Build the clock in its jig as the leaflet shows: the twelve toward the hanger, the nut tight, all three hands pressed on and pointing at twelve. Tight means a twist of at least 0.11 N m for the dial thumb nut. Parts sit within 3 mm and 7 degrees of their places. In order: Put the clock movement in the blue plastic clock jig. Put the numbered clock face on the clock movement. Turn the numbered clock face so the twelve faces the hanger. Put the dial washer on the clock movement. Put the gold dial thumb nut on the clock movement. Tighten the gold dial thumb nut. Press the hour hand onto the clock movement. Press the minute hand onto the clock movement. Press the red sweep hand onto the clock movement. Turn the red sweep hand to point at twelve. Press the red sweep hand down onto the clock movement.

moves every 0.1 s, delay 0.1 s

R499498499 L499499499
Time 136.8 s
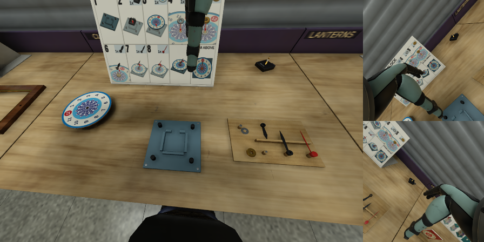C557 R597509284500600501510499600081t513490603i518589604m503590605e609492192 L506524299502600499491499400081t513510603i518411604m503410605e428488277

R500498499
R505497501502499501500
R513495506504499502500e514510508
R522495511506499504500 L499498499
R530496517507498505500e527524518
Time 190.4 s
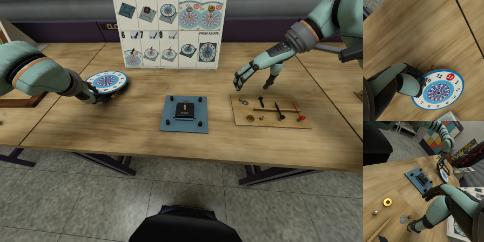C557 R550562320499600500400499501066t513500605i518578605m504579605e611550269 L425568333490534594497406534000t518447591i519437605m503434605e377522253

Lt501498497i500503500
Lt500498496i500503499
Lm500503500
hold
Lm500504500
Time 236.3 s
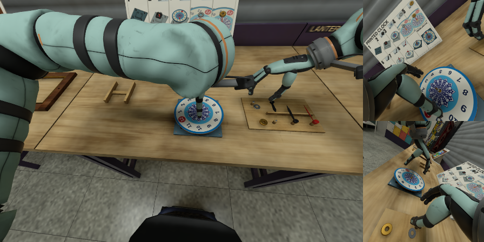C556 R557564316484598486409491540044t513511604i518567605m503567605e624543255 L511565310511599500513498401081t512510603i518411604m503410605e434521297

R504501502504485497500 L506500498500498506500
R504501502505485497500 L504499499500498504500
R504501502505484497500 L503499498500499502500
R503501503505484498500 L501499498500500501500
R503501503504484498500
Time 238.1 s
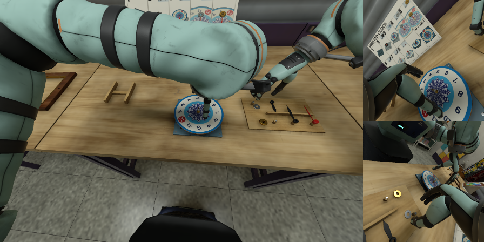C556 R563569320499600499403499475044t513511604i518567605m503567605e615546266 L514566310502600500516499401081t512510603i518411604m503410605e443516296

hold
hold
L499498499
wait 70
Lt500501500i500498500
Lt500507497i500492496m500496497
Lt500513493i500488494m500489494
Lt499516489i500484489m500484490
Lt500513490i500485489m500484489
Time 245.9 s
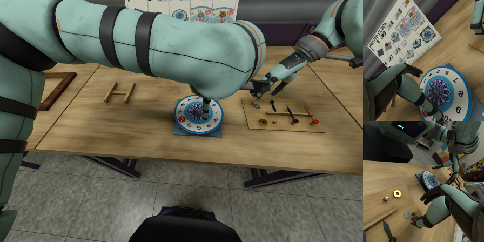C556 R563569320499600499403499476044t513511604i518567605m503567605e615546266 L513566310502600500516499401081t512517600i518406602m503406603e442516296

Lt500509492i500490491m500489491
hold
hold
L499499499t501500500i500501501m500500501
L498500500t501498501i500502501m500501500
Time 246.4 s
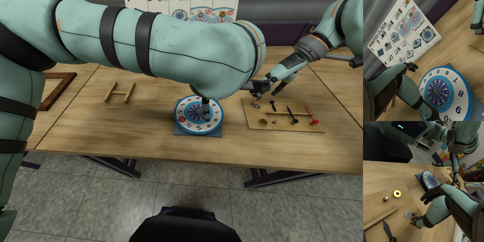C556 R563569320499600499403499476044t513511604i518567605m503567605e615546266 L513566310502600500516499401081t512531589i518390590m503390591e442516296

L498503500t500493505i500506504m500503502
L499506499t500498502i500502501m500501500
L500509499t500495504i500505503m500503502
L499512500501500500500t500502499i500499499m500501501
L498515500t500499501i500502502
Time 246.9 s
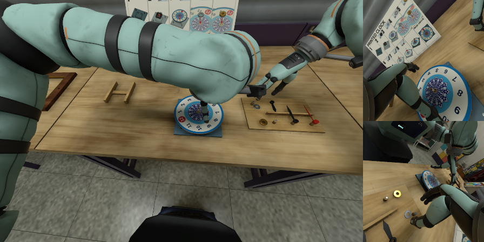C556 R563569320499600499403499476044t513511604i518567605m503567605e615546266 L513569310502600500516499401081t513527593i518395593m503392592e443518297

L498514500501500500500t500493504i500505503m500503501
L499511500t500501499i500498499m500500501
L500508499
L500505499t500505497
hold
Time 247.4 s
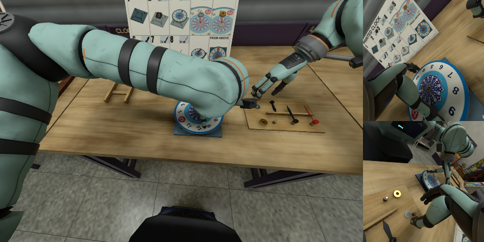C556 R563569320499600499403499476044t513511604i518567605m503567605e615546266 L513577311502600501516501401081t513526594i518395594m503393594e443523298

hold
hold
L499500499
L499501499
L499502498
L498502498
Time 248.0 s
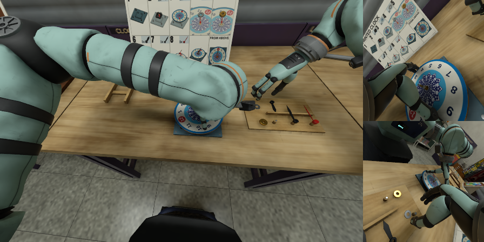C556 R563569320499600499403499476044t513511604i518567605m503567605e615546266 L513578311502600501516501401081t513528592i518393593m503392594e443523298

L499502499
L499502499
hold
Lm500501500
L499500499500502500500
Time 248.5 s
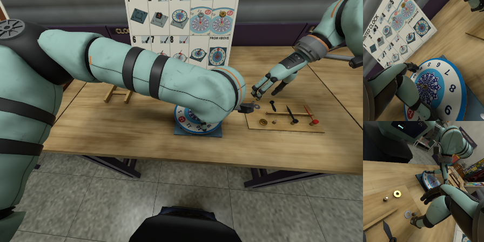C556 R563569320499600499403499476044t513511604i518567605m503567605e615546266 L513579311502600501516501401081t513528592i518393593m503392594e443524299

L499500499500504500500e496512503
L498500499500507500500
L498500499500510500500
L498500499500512500500
L498500499500514500500m501501501
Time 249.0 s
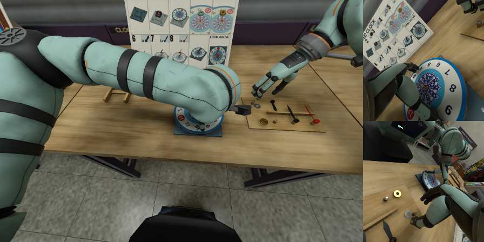C557 R563568319499600499403499476044t513511604i518567605m503567605e615545266 L513579310502600501506501400081t513529592i518393593m503392593e440528299

L498500499500515500500t499499500
L499501499500516500500
L499500499500516499500m500502502
L499500499500516499500
L499500499500515500500t500499501
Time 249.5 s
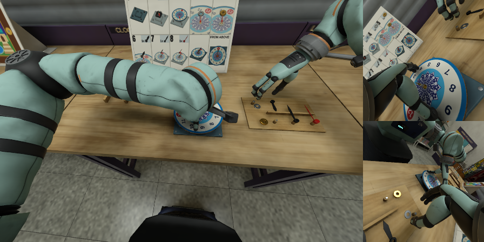C557 R563568319499600499403499476044t513511604i518567605m503567605e615545266 L513579310502600501478501402081t512528591i518393593m504392593e433536300

L499500499500515500500
L499501499499514500500
L499501499499512500500t500499501
L499501499500508500500
L499501499500506500500m501503501
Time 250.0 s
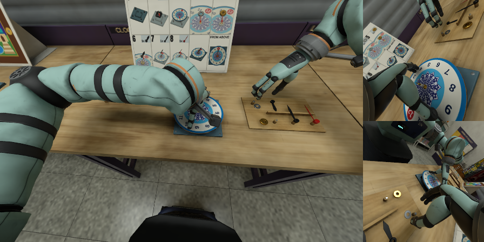C557 R563568319499600499403499476044t513511604i518567605m503567605e615545266 L512579310502600500454501411081t513528592i518393593m503392594e427542299

hold
hold
hold
L500501499499502500500m500503501
L500501499500505500500
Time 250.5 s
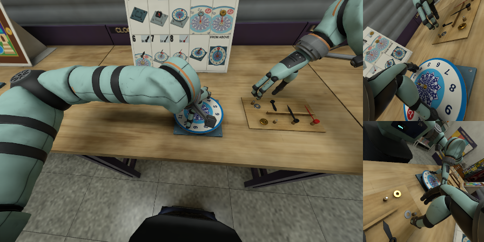C557 R563568319499600499403499476044t513511604i518567605m503567605e615545266 L512579310502600500449501414081t513529592i518393593m504392593e426543299

L499501499500509500500
L498500498499511500500t500498502
L498500498500514500500m501503502
L499500499500517500500
L499500499500517500500e493517496
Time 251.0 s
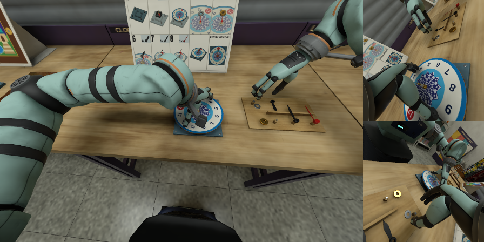C557 R563568319499600499403499476044t513511604i518567605m503567605e615545266 L512579310502600500435501424081t513528592i518393593m503393593e423547298

L499501499500517500500
L499501500500518500500
L499501500500518500500m500502501
L499501500499517500500
L500501500499517500500t499498500
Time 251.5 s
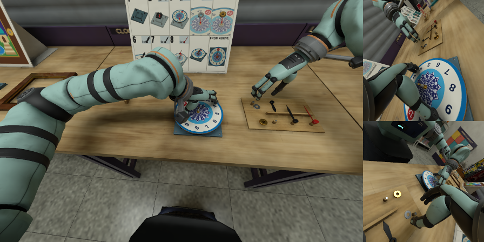C556 R563569320499600499403499476044t513511604i518567605m503567605e615546266 L512579311502600499414501449081t513528593i518393593m504394594e420553297

L500501500500517500500m501501501
L499501499500517500500
L499501499500518500500
L500502499500518500500t500499501m500501501
L500501499500517500500t500501500
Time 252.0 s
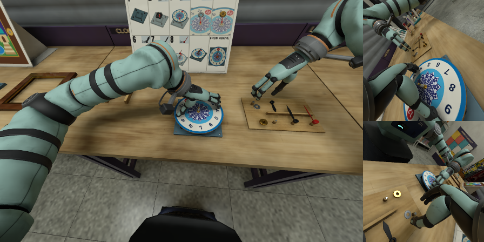C556 R563568320499600499403499476044t513511604i518567605m503567605e615546266 L511579311502600498402501479081t512527592i518393593m504393594e420556296

L499501499499517501500
L499502500499518501500
L499502499500518500500
L499501499500517500500
L499501499500517501500
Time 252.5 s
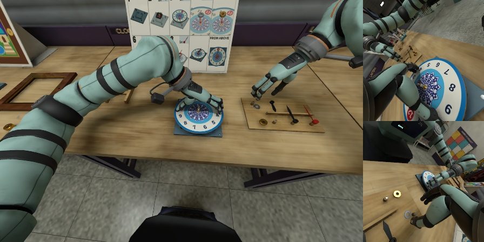C556 R563569320499600499403499476044t513511604i518567605m503567605e615546266 L511580311502600498401502511081t512529591i518393593m503393594e422558297

L500501499500516501500
L500500499500513500500
L499500499500509500500
L499500499500507501500
L500500499
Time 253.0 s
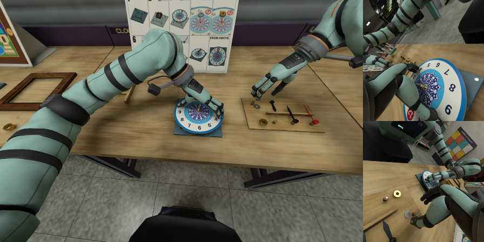C556 R563569320499600499403499476044t513511604i518567605m503567605e615546266 L511579312501600497407502536081t512529591i518393593m503393594e426558298

hold
hold
L499501499500501500500m501500500
L499502499500502500500
L499501499500503501500
